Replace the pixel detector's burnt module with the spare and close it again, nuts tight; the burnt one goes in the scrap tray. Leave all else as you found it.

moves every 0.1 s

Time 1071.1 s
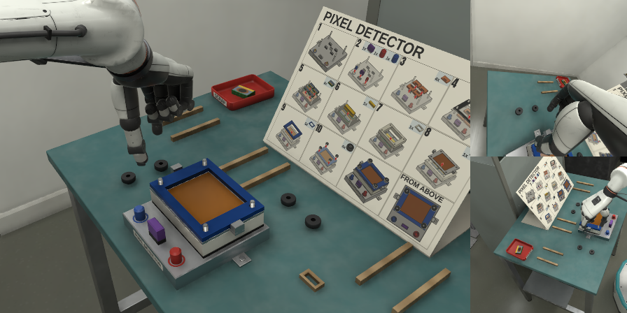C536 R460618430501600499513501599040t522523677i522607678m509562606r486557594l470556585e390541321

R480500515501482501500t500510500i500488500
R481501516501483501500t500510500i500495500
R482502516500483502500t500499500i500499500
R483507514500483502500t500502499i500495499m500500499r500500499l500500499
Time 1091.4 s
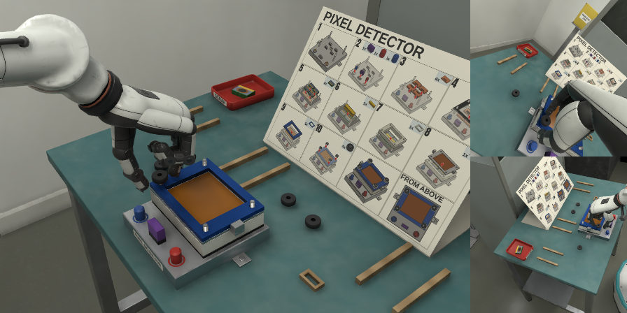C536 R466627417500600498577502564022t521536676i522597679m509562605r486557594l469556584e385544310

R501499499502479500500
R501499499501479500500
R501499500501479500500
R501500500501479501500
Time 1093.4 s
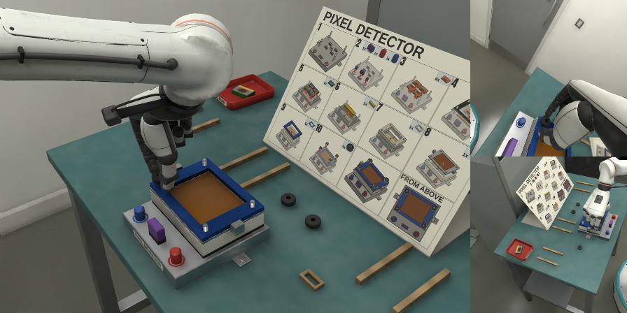C536 R466627417501600500449501586015t521540676i522592678m509562605r486557594l469556584e404540335

Rt500504500i500496500
Rt500504500i500495500
Rt500504500i499500500
Rt500504500i500501500
Rt500501500i501496499
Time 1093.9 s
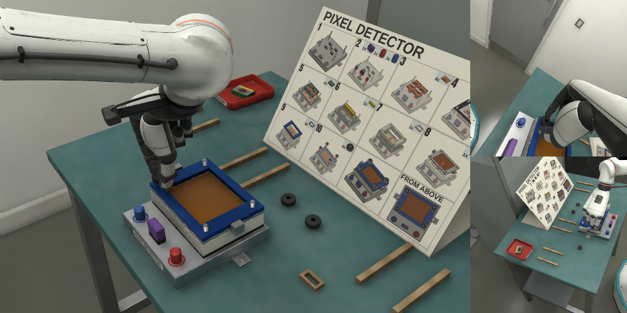C536 R466627416501600500449501586010t522545677i522591678m509562606r486557594l469556584e404540335

Rt500504499i501491498m500500498r500501498l501500498
Rt500507498i501488497m500499495r500500496l501501496
R500500499500504500500t500508497i501488497r500500496
R500500498500511500500m500500495r500500496l501501496
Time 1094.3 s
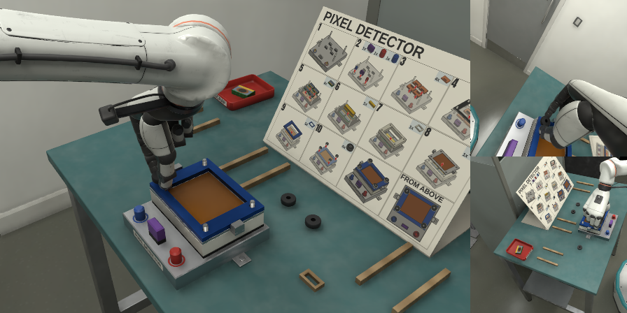C536 R466627417500600499453501588008t521545676i522588678m509561601r486557589l470556580e404540334

R500500498500519500500t501508498m500500495r500500496l501501497
R500499498500527500500m500500496r500501496l501501497
R500499498500530499500m500500496r500501496l500501497
R500499499500532499500m500500496r500501496l500500497
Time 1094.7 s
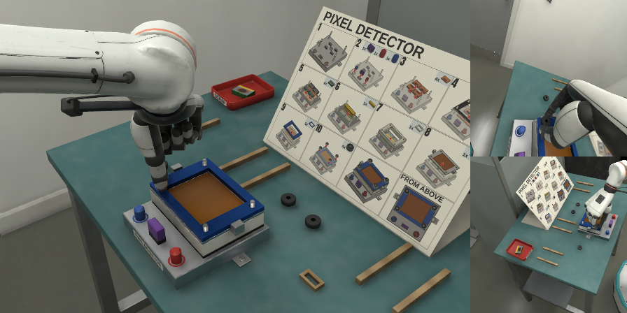C536 R466627417499600499492501600008t520545676i522588678m509562595r486558584l470558576e394540328

R500500499501531499500m500500496r499501496l500501497
R500500499501529498500i501490497m500500496r499501497l500501497
R499500499500528498500
R499500498500525499500t502509498m500501497r500502498l500501499
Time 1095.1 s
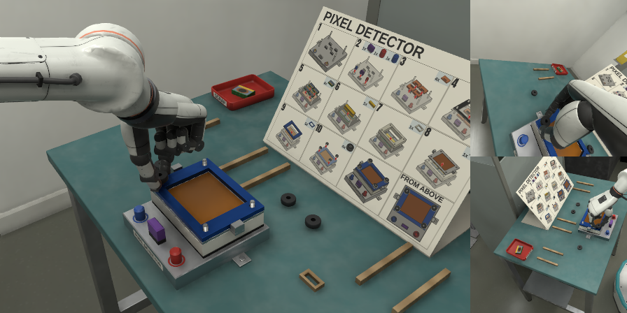C536 R466627417499600499535501594008t521545676i522588678m509562591r486559581l469559573e385542319

R499500498500523499500
R499500499500522499500
R499500499500521499500
R499501499500522499500
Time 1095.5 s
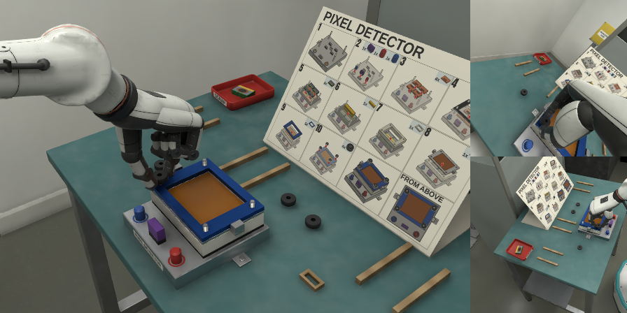C536 R466627417499600500564501577008t521546676i522588678m509563589r486560580l469560573e382544313

R499501499500522499500
R499500500499522499500
R500500500499522499500
R500501500499525500500
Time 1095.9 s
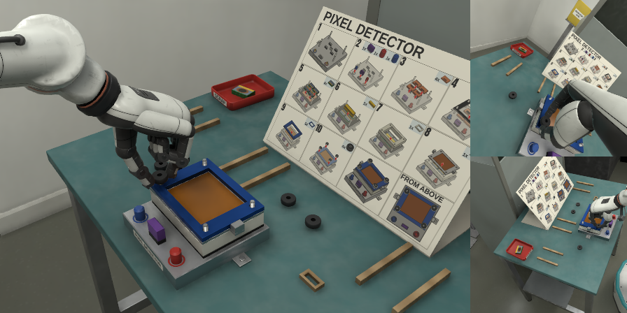C536 R466627417500600500584500555008t521546676i522588678m509563589r486560580l469560573e385544309

R500501499499528500500
R500500499499531499500
R501500500499532499500
R501501500499531500500
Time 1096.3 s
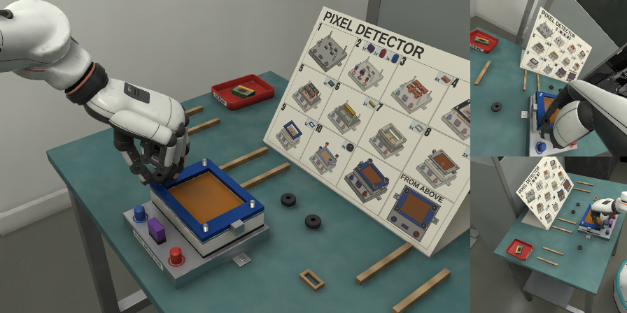C536 R467627417500600501600500507009t521545676i522587678m509563589r486560580l469560573e392542314

R501500500499532500500
R501500500499532500500
R501500500499532501500
R501500499499532501500
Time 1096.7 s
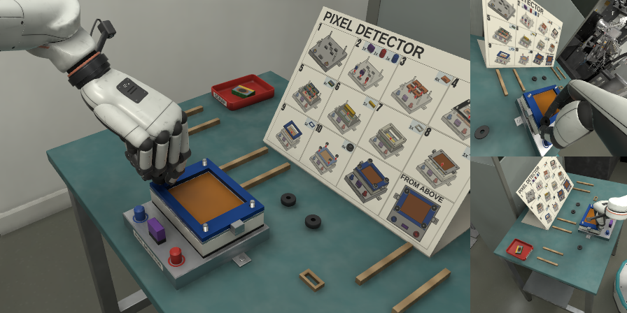C536 R467627417500600501591501459009t521544677i522587678m509563589r486560580l469560573e399540328

R501501500499532501500t503509497i501492498m500501500r499501499
R501500500499532500500
R501500500499532500500
R501501500499532501500
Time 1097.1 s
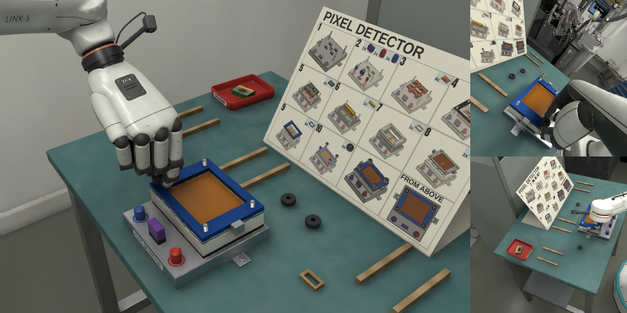C536 R467627417501600501566500425010t521544676i522587678m509563589r485561579l469560572e404541343

R501501500499532501500
R501501500499528501500
R501500499500521501500
R501500499500513501500
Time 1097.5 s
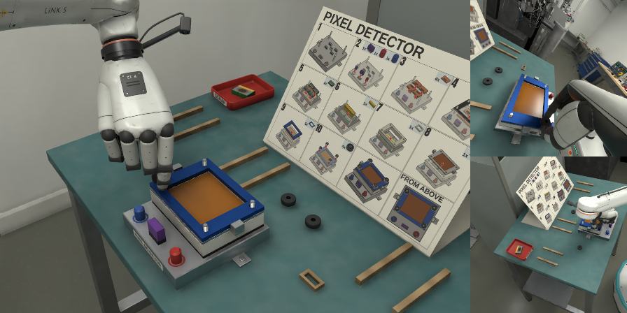C536 R467627417500600501531501405009t521544676i522587678m509564589r485561579l469560572e410543354

hold
hold
R501500499500500500500
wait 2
Rt503507499i501495499
Rt501502500i500498500
Rt500499500i500501500
Rt500499500i500501500
Rt500498500i500502500
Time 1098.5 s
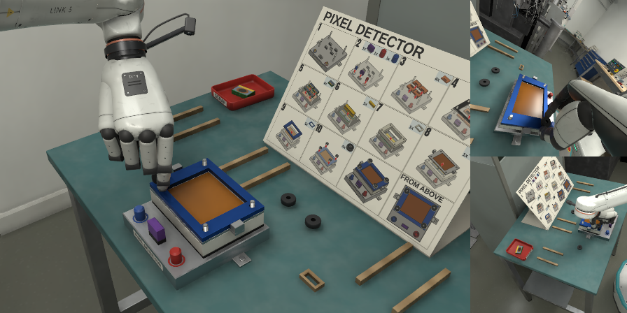C536 R467627417500600500527500404012t520543676i522589678m509564589r485561579l469560572e411543355

Rt500498500i499502500
Rt500494500i499507500m500500503r500499502l500499502
Rt501495500m500497506r500499505l501497504
Rm500498510r500499505l501497508
Rm500499505r500498509l500499505
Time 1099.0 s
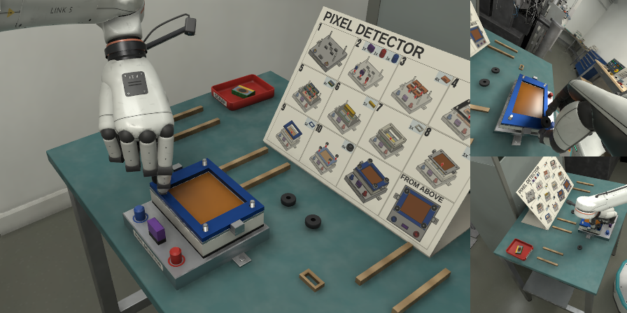C536 R467628417500600500527500404020t521537676i521596678m509562594r485559583l469557576e411543355

R500499499500498500500m500500503l500500504
R500499499500489500500m499500503r500499506l501500502
R500499499500477500500l501500502
R499499499500464500500m500500503r500500502l501500502
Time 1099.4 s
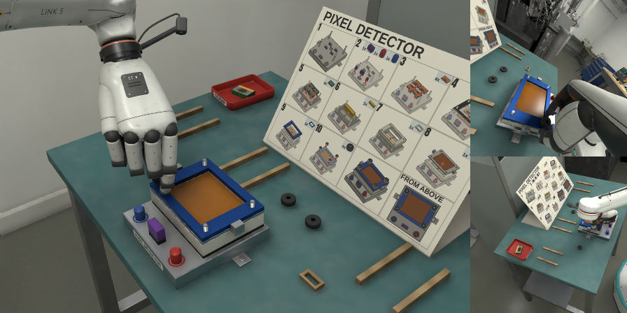C536 R467628417500600500543500410021t521537676i521597678m509561600r486557592l469557582e408542351

R499499499500455500500m500500503
R499498499501451500500m500500503r500500501l500499502
R500498498501451499500m500500503
R499498498501450499500m500501503
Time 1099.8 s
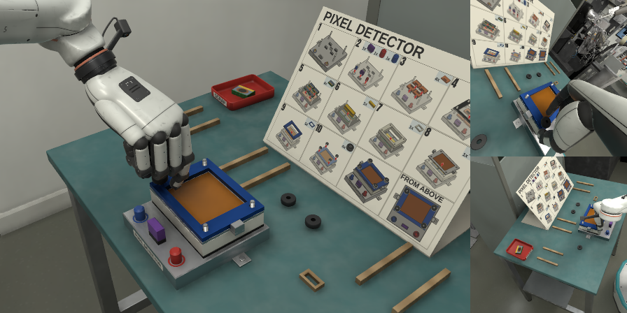C536 R467628417499600499592500461021t521537676i521597678m509560603r486557594l469556584e400540331

R498498499501452500500l501500501
R499498499502457500500
R500498499502462499500
R500498499502467499500
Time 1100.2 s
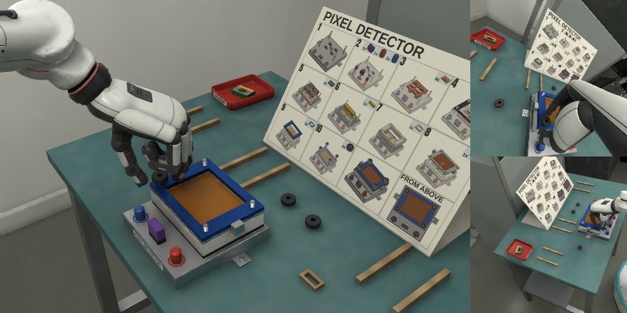C536 R466628417499600498597501526021t521537676i521597678m509561605r486557594l470556585e391542314

R500499499502472500500
R500499499502476500500
R500498499502478500500
R500498499501478500500
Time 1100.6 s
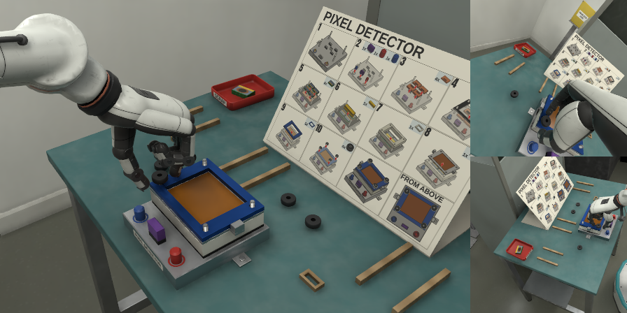C536 R466627417500600498579501561021t521537676i521597678m509561605r486557594l470556585e384544310

R501499499501478500500
R501499499501479500500
R501499499501479501500
R501500500501479501500
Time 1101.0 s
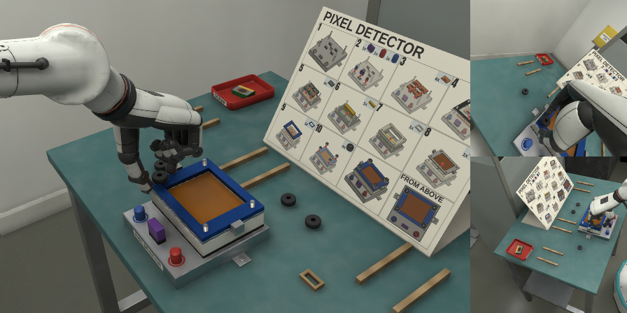C536 R466627416500600498554501584021t521537676i521597678m509561605r486557594l470556585e382544313

R501500500501479501500
R501499500501477501500
R501499500501475501500
R500500500501475501500
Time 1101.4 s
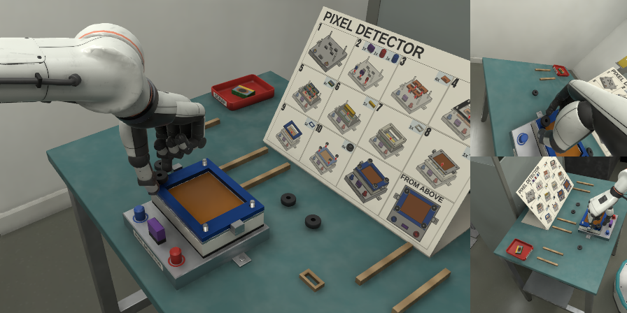C536 R466627417501600499522501598021t521537676i521597678m509561605r486557594l470556585e385542320

R500500500500472501500
R501499500500468501500
R502499500500465502500
R501499500500467502500
